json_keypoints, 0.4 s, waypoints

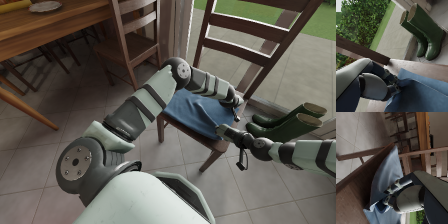R 460 2 508, 43 13 -89, 1 99 14, 0, tips 12 35 103, 18 45 105, 1 44 105, -10 38 102. L 661 7 487, 22 6 -97, -90 41 -18, 0, tips 12 -34 104, 19 -43 106, 3 -39 105, -10 -38 102. Camera 112 43 1050, 46 34 -82, 59 -81 0
{"right": {"points": [408.0, -13.2, 615.5, 459.7, -8.0, 506.9, 459.8, 11.8, 509.7], "thumb": [11.6, 35.4, 103.5], "index": [18.5, 45.5, 105.5], "middle": [0.7, 44.4, 105.3], "ring": [-10.4, 38.4, 102.3]}, "left": {"points": [634.7, -0.5, 603.7, 652.1, 10.8, 485.1, 670.0, 2.7, 488.6], "thumb": [12.0, -33.7, 104.1], "index": [18.7, -43.1, 105.8], "middle": [3.5, -39.3, 105.1], "ring": [-10.5, -38.5, 102.5]}}

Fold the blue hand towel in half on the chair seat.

{"right": {"points": [408.0, -13.3, 615.4, 459.8, -8.1, 506.8, 459.9, 11.7, 509.7], "thumb": [18.0, 68.7, 82.4], "index": [15.5, 23.6, 94.1], "middle": [4.2, 33.0, 99.2], "ring": [-10.4, 38.8, 102.3]}, "left": {"points": [641.6, -3.4, 599.9, 660.0, 9.8, 481.6, 678.0, 1.9, 485.2], "thumb": [18.4, -69.8, 81.5], "index": [14.4, -18.5, 91.6], "middle": [4.5, -27.3, 98.1], "ring": [-10.4, -38.8, 102.4]}}
